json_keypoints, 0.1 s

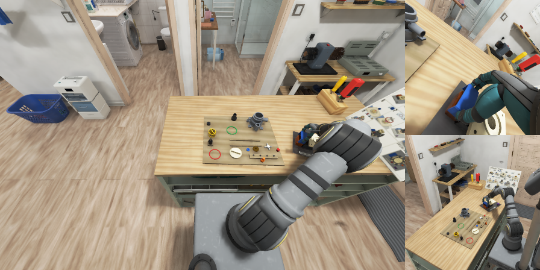R 465 -385 72, 4 7 -100, 92 -38 1, 53, tips 14 6 104, 20 72 105, 6 72 105. Base. Head 0 53. Camera 14 158 678, 60 0 -80, 0 -100 0
{"arm": {"points": [460.4, -392.8, 192.0, 431.2, -370.8, 72.0, 498.9, -398.8, 72.8], "thumb": [13.6, 6.4, 104.5], "index": [19.7, 72.2, 105.2], "middle": [5.5, 72.4, 105.1]}, "base": [0.0, 0.0, 0.000], "head": [-0.001, 0.924]}

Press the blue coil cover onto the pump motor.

{"arm": {"points": [460.0, -393.1, 184.7, 437.7, -373.9, 64.7, 491.9, -396.3, 65.3], "thumb": [14.3, 28.4, 101.5], "index": [18.9, 61.1, 104.5], "middle": [6.0, 62.3, 104.0]}, "base": [0.0, 0.2, 0.000], "head": [0.001, 0.924]}
